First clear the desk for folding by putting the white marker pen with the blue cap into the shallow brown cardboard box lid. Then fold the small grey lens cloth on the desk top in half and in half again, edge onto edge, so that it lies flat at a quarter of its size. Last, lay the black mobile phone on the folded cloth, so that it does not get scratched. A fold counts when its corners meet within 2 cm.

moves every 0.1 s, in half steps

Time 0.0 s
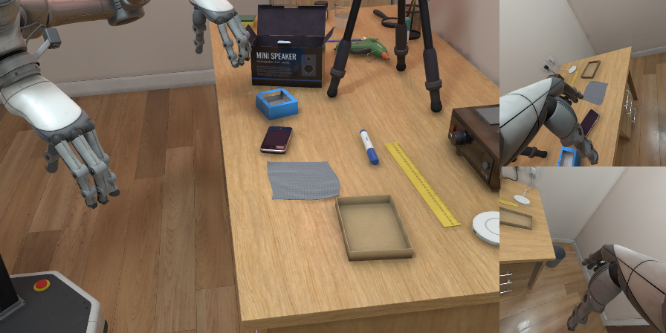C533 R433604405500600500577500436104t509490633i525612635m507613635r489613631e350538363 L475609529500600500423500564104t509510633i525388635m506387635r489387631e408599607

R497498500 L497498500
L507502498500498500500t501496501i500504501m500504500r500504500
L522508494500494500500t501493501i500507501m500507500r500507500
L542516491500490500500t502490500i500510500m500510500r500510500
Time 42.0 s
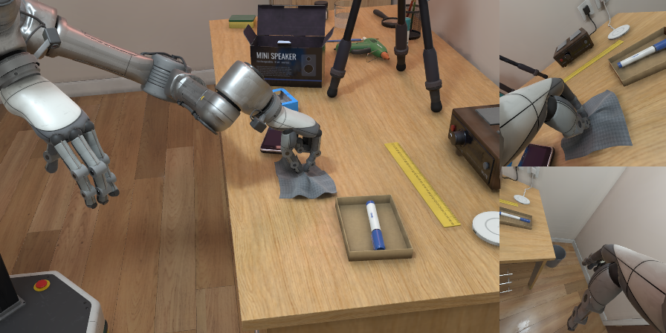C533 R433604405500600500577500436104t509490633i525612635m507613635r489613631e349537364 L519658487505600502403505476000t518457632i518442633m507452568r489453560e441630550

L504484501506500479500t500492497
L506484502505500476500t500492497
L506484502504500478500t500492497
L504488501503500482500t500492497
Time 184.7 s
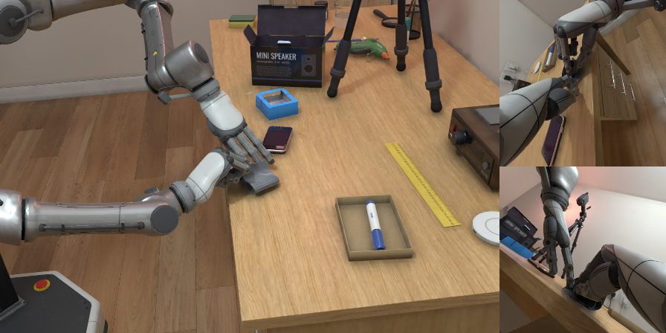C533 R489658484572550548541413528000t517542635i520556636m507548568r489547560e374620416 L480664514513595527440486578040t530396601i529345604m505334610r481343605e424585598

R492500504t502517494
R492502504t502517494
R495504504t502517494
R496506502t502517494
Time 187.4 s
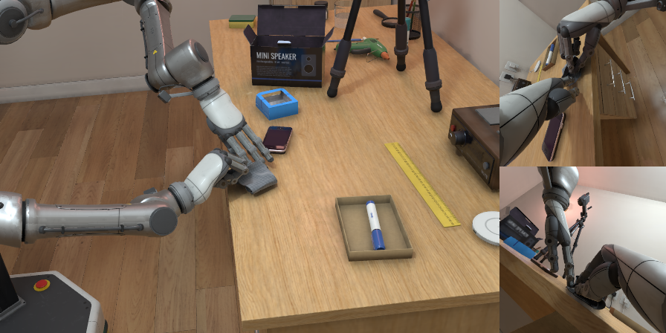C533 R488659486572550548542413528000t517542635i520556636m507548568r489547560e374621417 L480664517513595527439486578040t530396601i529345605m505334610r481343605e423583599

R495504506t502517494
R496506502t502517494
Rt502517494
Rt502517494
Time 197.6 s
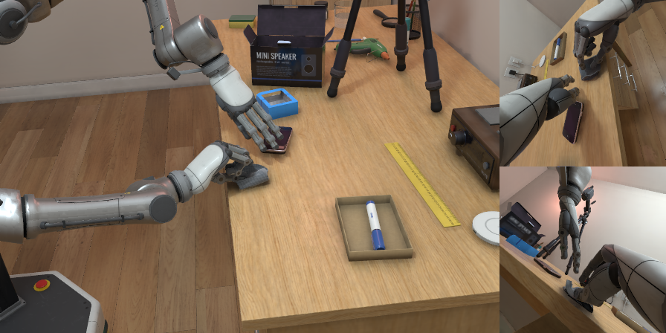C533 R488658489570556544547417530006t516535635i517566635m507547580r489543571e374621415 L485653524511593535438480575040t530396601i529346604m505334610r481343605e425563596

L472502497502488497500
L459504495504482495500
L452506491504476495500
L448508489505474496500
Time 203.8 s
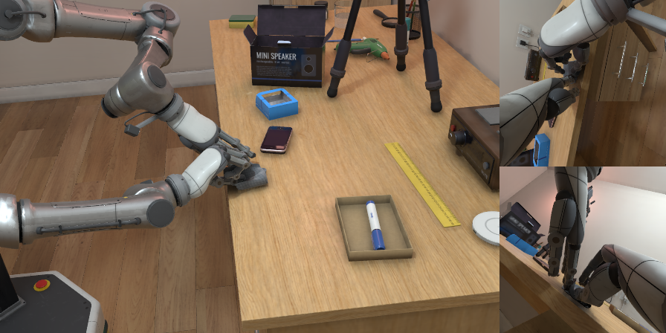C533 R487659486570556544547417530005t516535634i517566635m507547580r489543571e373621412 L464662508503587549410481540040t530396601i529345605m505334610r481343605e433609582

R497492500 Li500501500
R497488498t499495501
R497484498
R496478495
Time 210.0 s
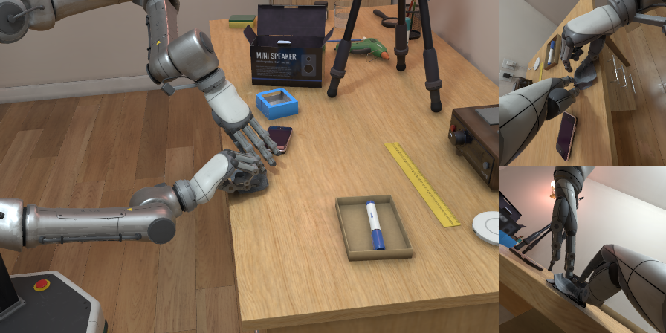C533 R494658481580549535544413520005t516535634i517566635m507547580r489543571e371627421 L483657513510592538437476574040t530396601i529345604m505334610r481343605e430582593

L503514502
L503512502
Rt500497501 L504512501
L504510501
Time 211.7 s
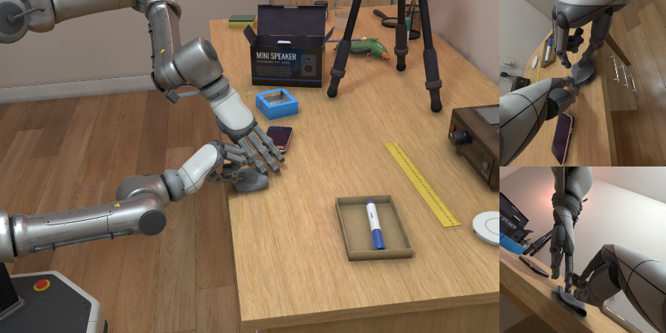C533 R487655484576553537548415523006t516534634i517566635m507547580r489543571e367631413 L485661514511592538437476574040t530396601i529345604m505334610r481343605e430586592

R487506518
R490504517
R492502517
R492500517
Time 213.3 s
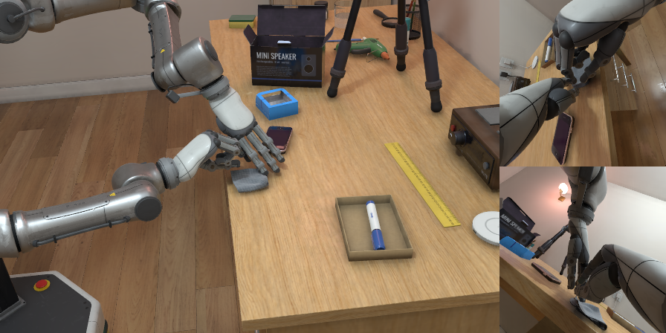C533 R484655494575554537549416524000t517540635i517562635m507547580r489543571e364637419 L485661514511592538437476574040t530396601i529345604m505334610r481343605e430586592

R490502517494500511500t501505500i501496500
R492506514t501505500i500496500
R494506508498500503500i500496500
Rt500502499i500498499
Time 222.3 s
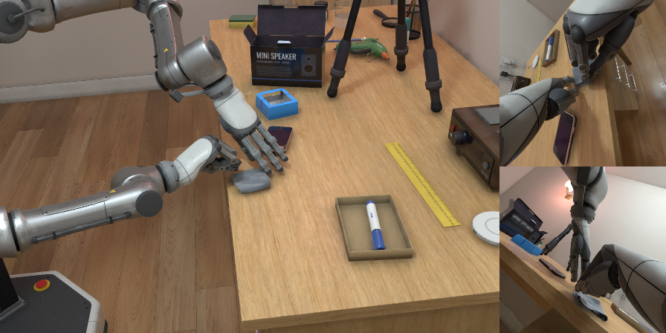C533 R482658492569560539552420530000t518546635i518557636m507549568r489546560e366632412 L487661515511592538437476574040t530396601i529345604m505334610r481343605e430586592

R475478464t502517494
R473480455501498498500t500504498i501495498m500499502r500499502
R473480450t501503499i501496499m500499506r500498505
R475482454502498497500t501504498i501495498m500499508r500498506
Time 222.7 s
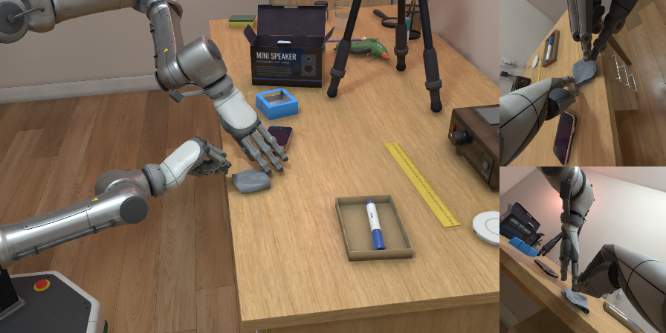C533 R476653483570560540552420530000t518545635i518557636m507548570r489545562e361634401 L487661515511592538437476574040t530396601i529345604m505334610r481343605e430586592

R481486466t501512496i502488496m500499504r500499503
R487492480t501511496i502489496m501500500r500501500
R495496494500498500500t501514495i502486495m500500497r500501498
R498498499t501512496i502488496m500500497r500501498
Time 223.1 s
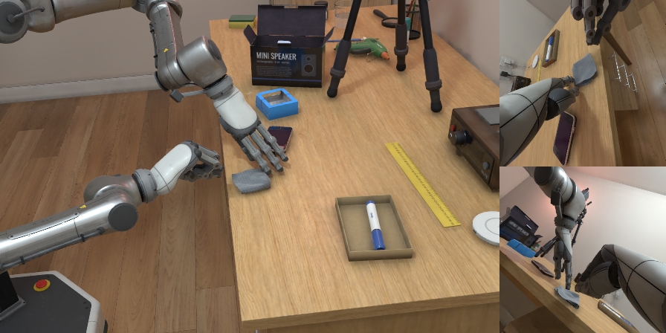C533 R474652478570559541551419530000t518545635i518556636m507547573r489545565e359633396 L487661515511592538437476574040t530396601i529345604m505334610r481343605e430586592

Rt501513495i502487495m500501497r500501498
R496498499t501510496i502489496
Rt501509497i502490497m500501500
Rt501514495i502486495
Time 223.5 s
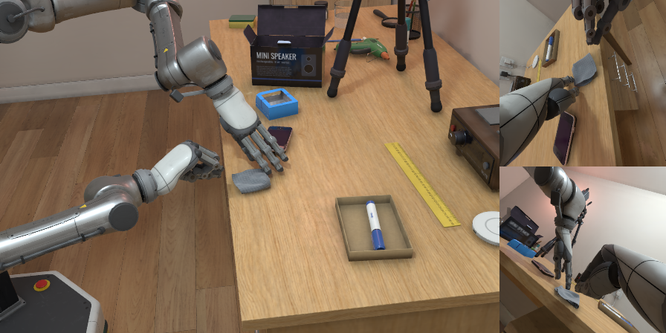C533 R474652478570559541551419530000t518545635i518556636m507548570r489546563e359633395 L487661515511592538437476574040t530396601i529345604m505334610r481343605e430586592

Rt502516494i503485494m500500499r500500499
Rt501512496i502488496
Rt501512496
Rt502514495i501487495
Rt501512496i501489496
Rt501512496m500500501
Rt501513496i501488496
Rt501513496i502488496
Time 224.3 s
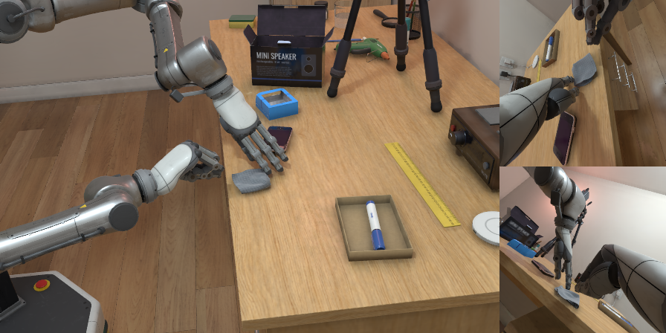C533 R474652478570559541551419530000t518545635i518556636m507548570r489546562e360633395 L487661515511592538437476574040t530396601i529345604m505334610r481343605e430586592

Rt501511496i502489496
Rt501505499i501496499m500499502r500499502
Rt500502499i500499500m500499504r500498504
Rm500499506r500498506
Rt501509497i501493498m500500505r500499505
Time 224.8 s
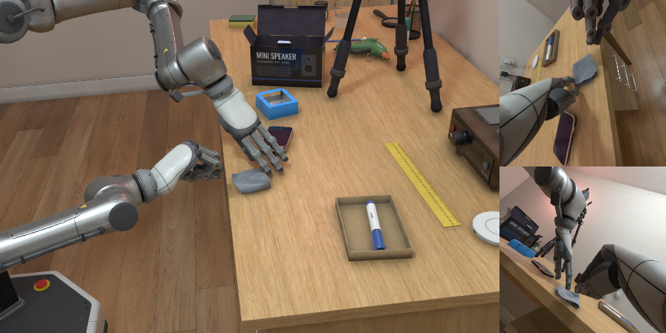C533 R474652478570559541551419530000t517543635i518556636m507547575r489544567e360633395 L487661515511592538437476574040t530396601i529345604m505334610r481343605e430586592

Rt502514496i502488496m500500501r500500501
Rt501515495i502487495m500500497r500501497
Rt501512496i502489496r500500497
Rt501509497i501492497m500500497r500501498
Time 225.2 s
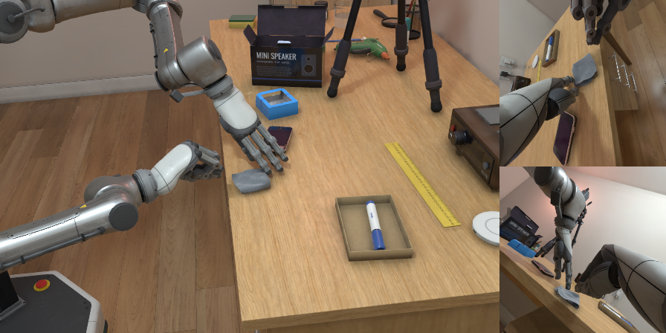C533 R474652478570559541551419530000t518545635i518556636m507547574r489544565e360633395 L487661515511592538437476574040t530396601i529345604m505334610r481343605e430586592

Rt501511496i502490496r500501499
Rt501512496i502488496r500501498
Rt501514495i502486495m500501498
Rt501514495m500501498r500501498
Rt501510497i502490497
Rt501510497
Rt501510497r500499500
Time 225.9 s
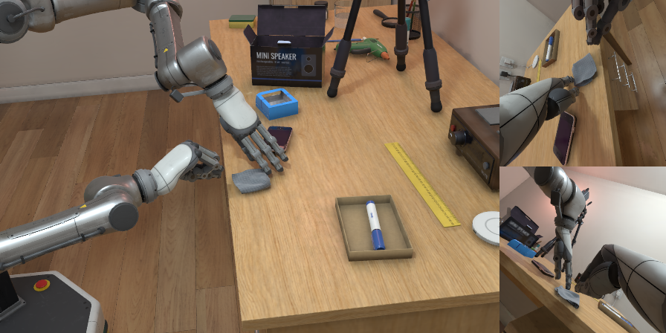C533 R474652478570559541551419530000t517544635i519555636m507548571r489546562e360633395 L487661515511592538437476574040t530396601i529345604m505334610r481343605e430586592

Rt500505499i500496499m500499502r500499502
Rt501504499i500498499m500499505r500498504
Rm500499506r500499505
Rt500504499i500499500m500500505r500499505
Rt501503499m499500504r500499504
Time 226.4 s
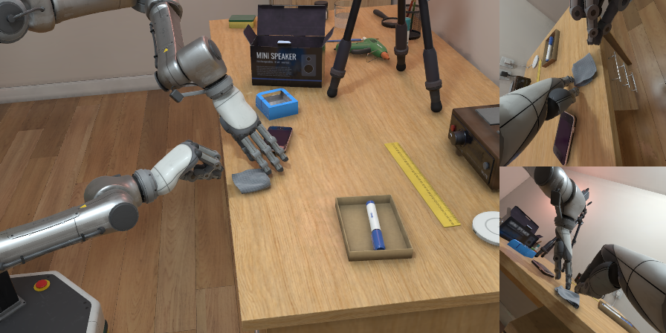C533 R474652478570559541551419530000t517543636i518555635m507547576r489544568e360633395 L487661515511592538437476574040t530396601i529345604m505334610r481343605e430586592

hold
Rt501509497i501494498
Rt501511496i501491497m500500499r500501499
Rt501509497i501493498m501500497r500501498
Rt500503499i500499500m500500498
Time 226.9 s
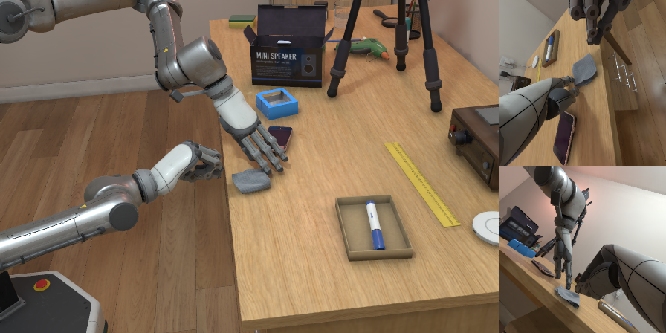C533 R474652478570559541551419530000t517543635i518555636m507547577r489544569e360633395 L487661515511592538437476574040t530396601i529345604m505334610r481343605e430586592

Rt500505499i500498500m500500501r500500501
Rt502512496i502490496m500501500r500500499 L500490500
Rt501513496i502488496m500500497r500500497 L502484501
Rt501514495i502487495 L499482502
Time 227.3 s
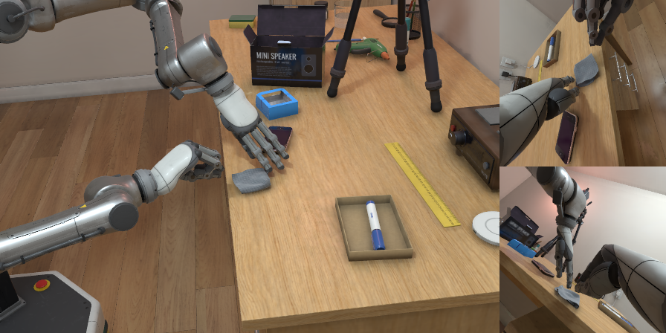C533 R474652478570559541551419530000t518545635i518556636m507547575r489544567e360633395 L487659515511592538437476574040t530396601i529345604m505334610r481343605e430585592

Rt501514495i502486495m500500497r500500497 L494484505498496499500
Rt501511496i502489496m500500497r500501497 L484484511498490496500
Rt501512496i502488496m500500497 L474484518499484494500
Rt501511496i502489496m500500497 L466488519501480496500
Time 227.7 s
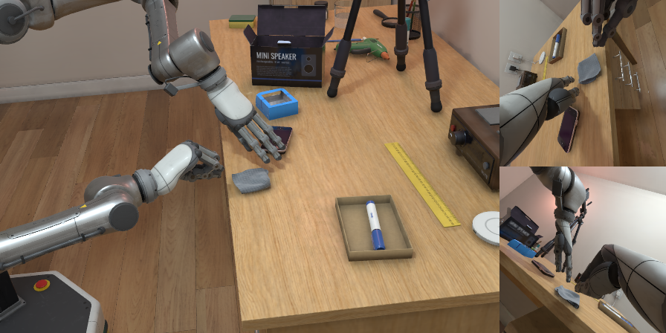C533 R474652478570559541551419530000t518545635i518556636m507547572r489545563e360633395 L484656517510592538430479569040t530396601i529345604m505334610r481343605e428581594

Rt501512496i502488496 L460492517502478494500
Rt501506498i501495498m500501500 L455498507505478494500
Rt501503499i500501500m500500504r500499503 L451504499506480495500
Rm500500506r500499505 L453508493509480494500
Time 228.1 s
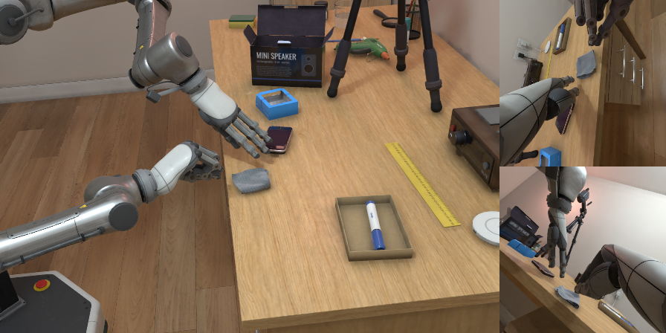C533 R474652478570559541551419530000t517542635i518555635m507547573r489545565e360633395 L475656519508590542419481556040t530396601i529345604m505334610r481343605e427583595

Rm500499507r500499506 L454508491509480494500
Rt501504499m500500505r500499505 L458506489509482494500
Rm500500503 L461506489508484496500
Rm500500502 L471508486506488499500
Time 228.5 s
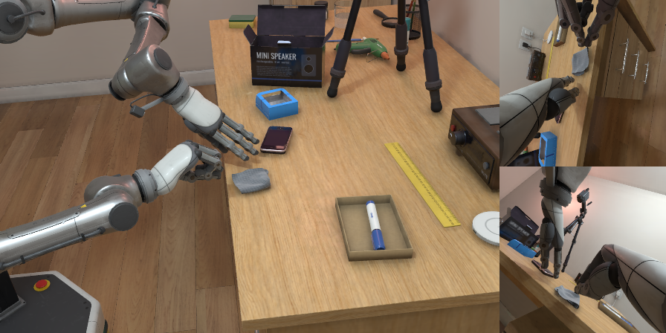C533 R474652478570559541551419530000t517542635i518555635m507547579r489543571e360633395 L466658517505588548412482544040t530396601i529345604m505334610r481343605e429595592

Rr500500501 L482512484503492500500
L488512483503494500500
L492510481
L494504481500498500500
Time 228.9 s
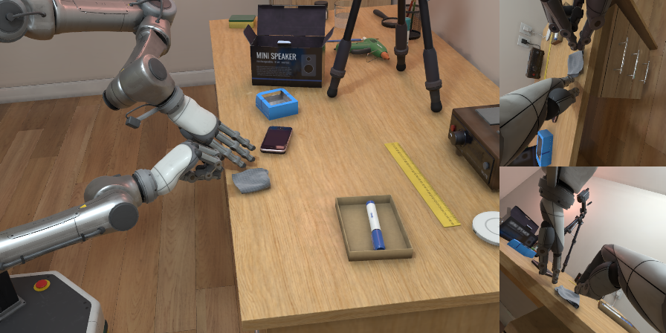C533 R474652478570559541551419530000t517542635i518555635m507547580r489543571e360633395 L464661513504587549410481540040t530396601i529345604m505334610r481343605e431603587

L499500482
L501500486
L501502486
L500504490
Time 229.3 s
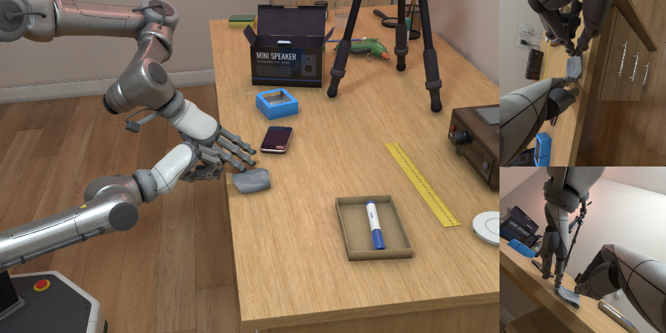C533 R474652478570559541551419530000t517542635i518555635m507547580r489543571e360633395 L465661510503587549410481540040t530396601i529345604m505334610r481343605e433607584

L498506496
hold
L497500500
Li500501500
hold
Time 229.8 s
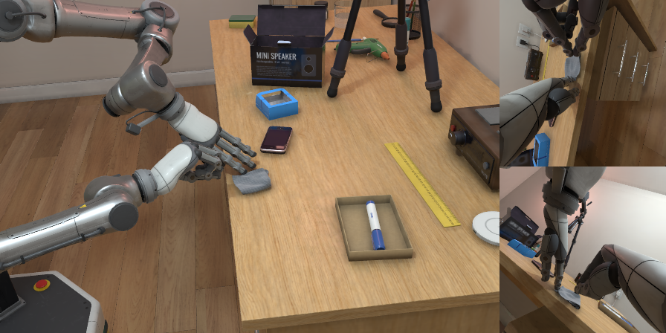C533 R474652478570559541551419530000t517542635i518555635m507547580r489543571e360633395 L465662510503587549410481540040t530396601i529345604m505334610r481343605e433608583

L498498499
hold
hold
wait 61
R510500510
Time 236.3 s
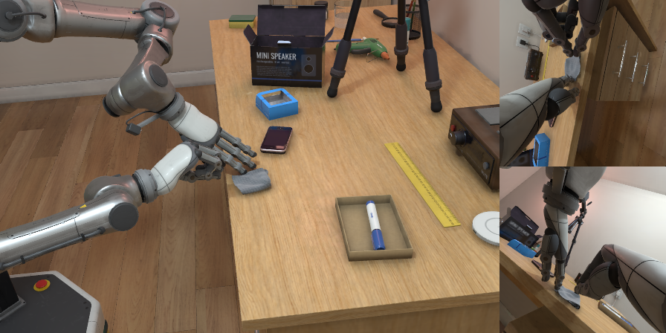C533 R474652478570559541551419530000t517542635i518555635m507547580r489543571e360633395 L465663509503587549410481540040t530396601i529345604m505334610r481343605e433608583

R523504520499500502500t500502500i499503501
R531506528498500503500t500497499i499508501
R533506530498500503500t499493499i498514501
R528508526498500503500i499510499
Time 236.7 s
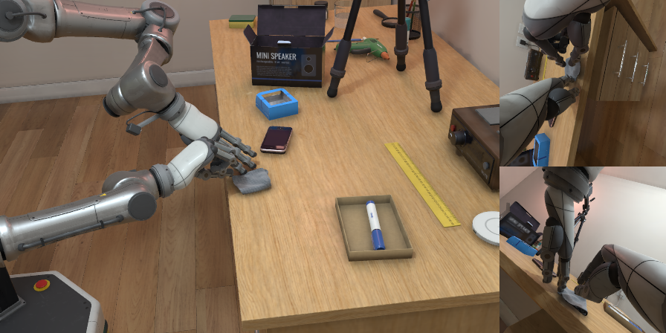C533 R481654484568561541552421531000t516538634i517563637m507547580r489543571e366628402 L465663510503587549410481540040t530396601i529345604m505334610r481343605e433608583

R520510520
R512512511i500502499
R502516507t500499500
R499514502
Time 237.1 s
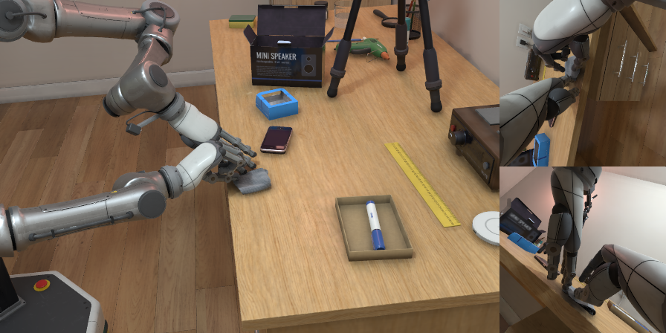C533 R484657486568562540553421532006t516535634i517566635m507547580r489543571e370625407 L465663509503587549410481540040t530396601i529345604m505334610r481343605e433608583

R499510502
R497506500
R497502500
R499500502
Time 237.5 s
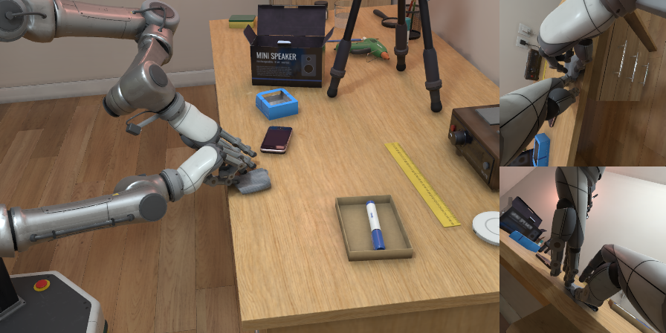C533 R484659486568562540553421532005t516535634i517566635m507547580r489543571e370626409 L465663510503587549410481540040t530396601i529345604m505334610r481343605e433608583

R499498504
R500498507t500499500
R500498507
R500496507t500498500
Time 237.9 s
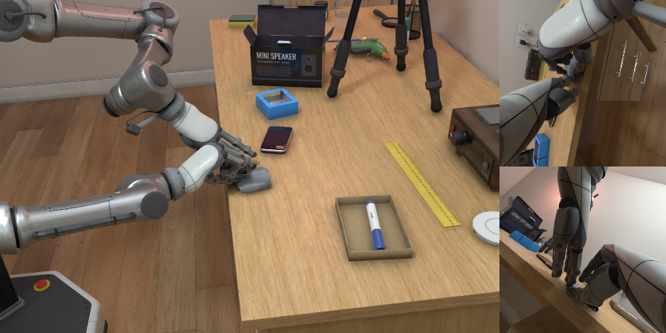C533 R485659488568562540553421532005t516536634i517566635m507547580r489543571e370625410 L465663510503587549410481540040t530396601i529345604m505334610r481343605e433608583

R500496507
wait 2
Rt500498501
hold
R499498502
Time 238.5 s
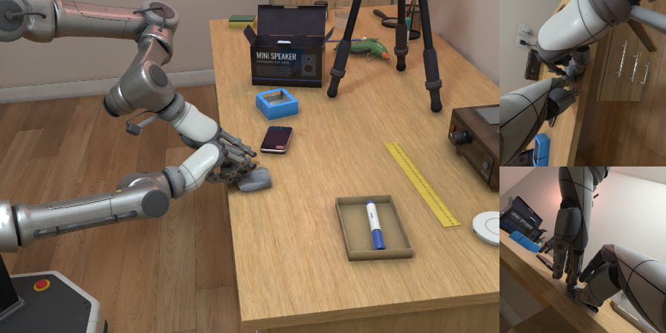C533 R485659488568562540553421532006t516535634i517566635m507547580r489543571e371625411 L465663509503587549410481540040t530396601i529345604m505334610r481343605e433608583

R500498503
R500496503
R500494503
R499490502
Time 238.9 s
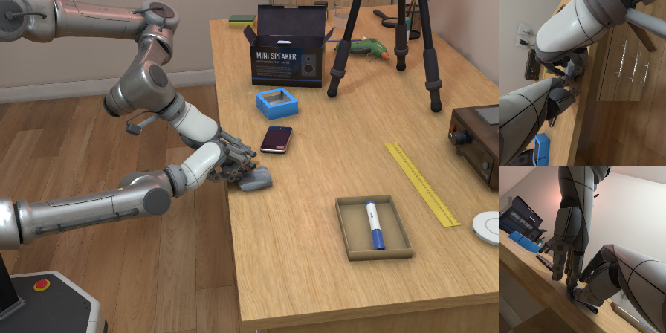C533 R486658489568562540553421532007t516534635i517566635m507547580r489543571e371624412 L465663509503587549410481540040t530396601i529345604m505334610r481343605e433608583

R497486500
R495484496t500501500
R490480490
R482478484
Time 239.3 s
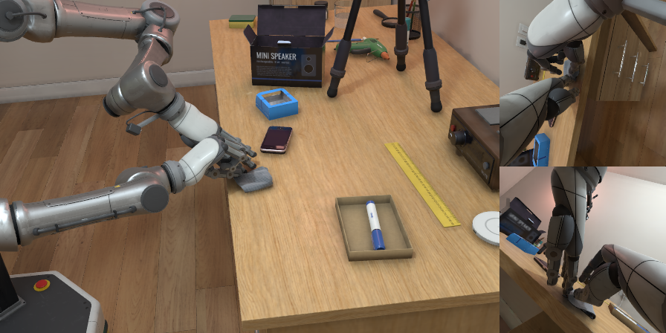C533 R485655488568562540553421532007t516534635i517566635m507547580r489543571e371624410 L465663510503587549410481540040t530396601i529345604m505334610r481343605e433608583

R475478476
R472480471
R464486468502500497500
R458492469504500495500
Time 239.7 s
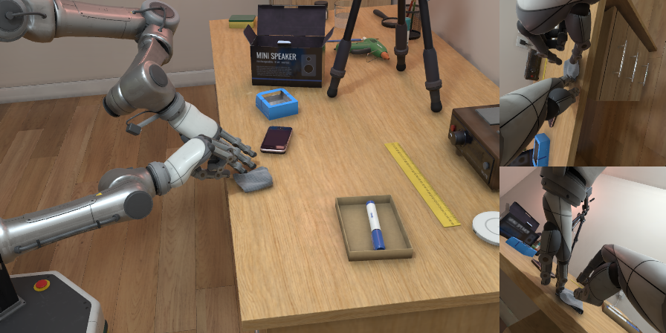C533 R478652481569560540552420531006t516534635i517566635m507547580r489543571e365629401 L465663509503587549410481540040t530396601i529345604m505334610r481343605e433608583

R463496473
R473498480502498497500
R486498489
hold
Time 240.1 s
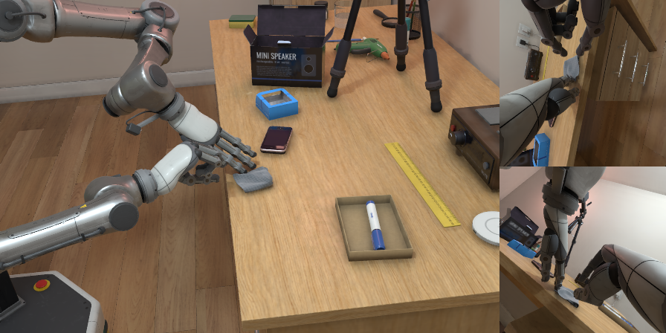C533 R474651478570559541551419530006t516534635i517566635m507547580r489543571e360633395 L465663509503587549410481540040t530396601i529345604m505334610r481343605e433608583

R497498500
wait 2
L497494500
L497490500
L498488503
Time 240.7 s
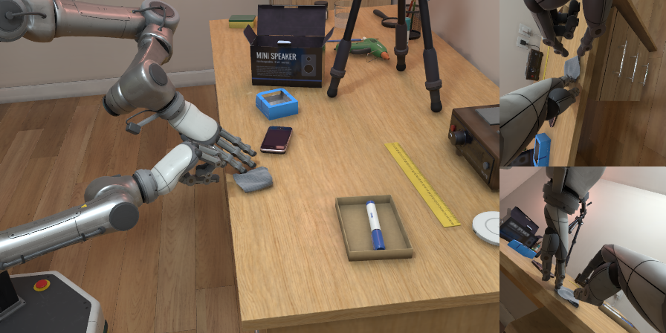C533 R474652478569559541551419530006t516534635i517566635m507547580r489543571e360632395 L465662510503587549410481540040t530396601i529345604m505334610r481343605e433608584

L497486508
L496486515
L497484518
L500482520499504502500
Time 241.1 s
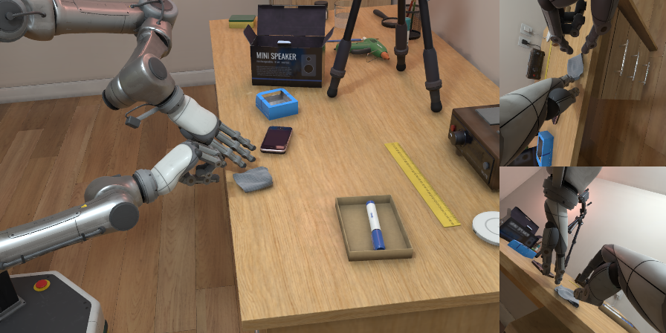C533 R474651478569559541551419530006t516534635i517566635m507547580r489543571e360632395 L465659512503587549410481540040t530396601i529345604m505334610r481343605e432604586

L504480525496510502500
L508476533494516505500
L513470540491520506500e473378547
L515466541491520506500e470350537
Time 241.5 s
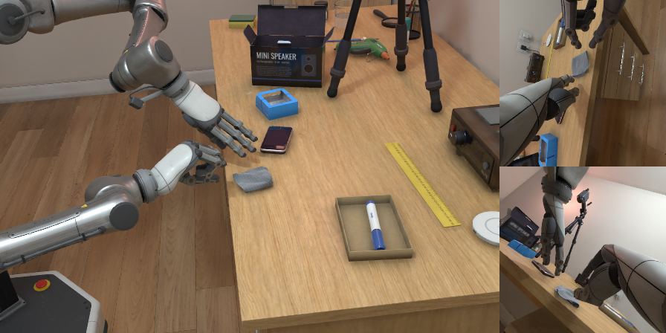C533 R474652478569559541551419530006t516534635i517566635m507547580r489543571e360633395 L467655519506589545416480550040t530396601i529345604m505334610r481343605e427586595

L513468537491520506500e471332516
L508476526492516504500e476378502
L504486515495512504500e480448503
L503490510e487490508
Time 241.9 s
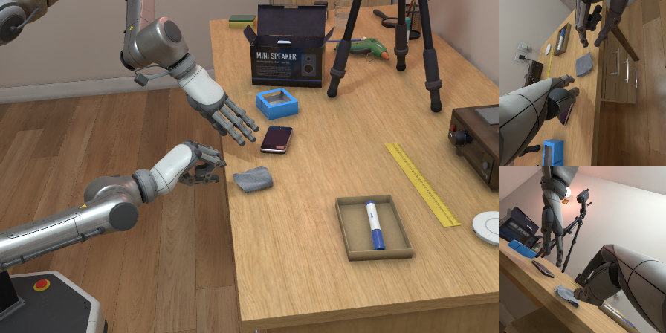C533 R474652478569559541551419530006t516534635i517566635m507547580r489543571e360633395 L469650524508592539424480562040t530396601i529345604m505334610r481343605e422561597

Le496496502
hold
R496498499
Li500500501
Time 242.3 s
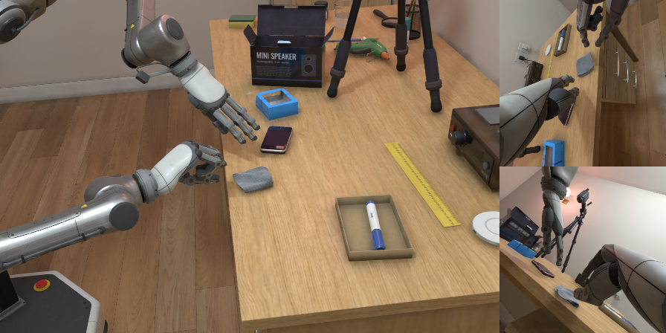C533 R474652478569559541551419530006t516534635i517566635m507547580r489543571e360633395 L470650525508592539424480562040t530396601i529345604m505334610r481343605e421561598

Lt498509510i500505507m500503503r500502502
Lt491540529i499514515m501514512r501526519
Lt484577535i498531524m501531520r504581519
Lt482598522i498531521m502544520r507606481
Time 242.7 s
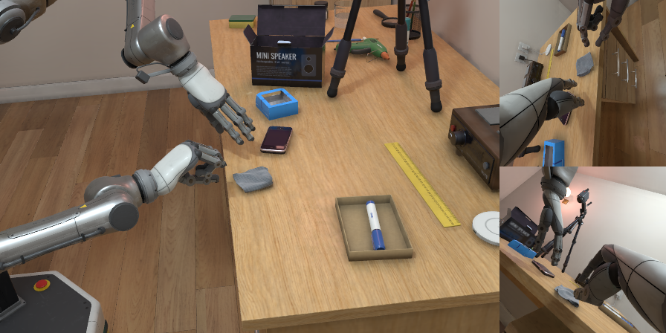C533 R474652478569559541551419530006t516534635i517566635m507547580r489543571e360633395 L470650525507592539424480562060t522431628i528360620m506349623r482375626e421561598

Lm501535513r507582450
Li499515507m501522505r504534449
Lt497519496
Lr500500491
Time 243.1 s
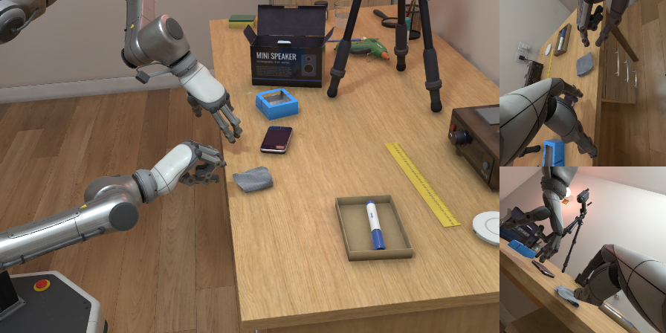C533 R474652478569559541551419530006t516534635i517566635m507547580r489543571e360633395 L470650525507592539424480562103t509505635i526386634m507386635r489457575e421561598

Rt501503500i500499500 L500496500t500502499i500507501m500503500
R494500491t501506500i500495500 L506494502496498499500t501495500i500508501m500506500
R493502482t501506500 L515492504490494500500m500509500
R491502478501500498500t501506500i500495500 L530488507484488501500t501495500i500505500m500510500
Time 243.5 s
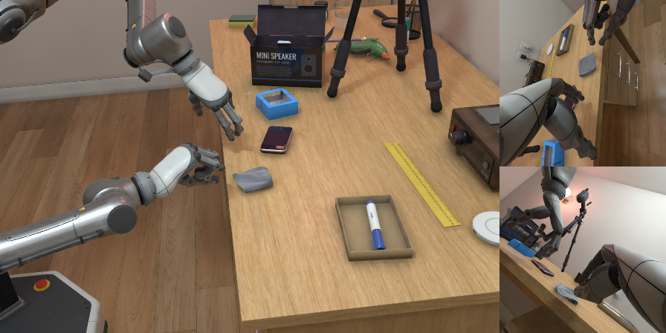C533 R473652476569559541551419530000t517539635i517563636m507547580r489543571e359633394 L471649525507593536423482561094t510504634i526394635m507392635r489457571e419564600

R489502474t501506500i501495500 L541484508480484500500t501495500i500505500m500505500
R488506466502500497500t501505500i501495500 L548482509476480499500t500498500i500501500m500501500
R486508462502500497500t501504500i501495500 L552482507473478500500t500493501i500503500m500503500r500500499
R488512459502500497500t500505499i500496499 L554484508472478501500t500499500i500501500m500501500r501500500
